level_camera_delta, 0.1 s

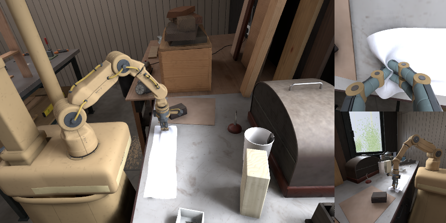R -67 615 813, 1 98 20, -5 21 -98, 0, tips 0 -6 122, 10 3 124, -10 4 123. Camera 644, -5 54 84, 100 9 0

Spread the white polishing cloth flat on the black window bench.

R500500500500500500501t500501499i500501499m500501499
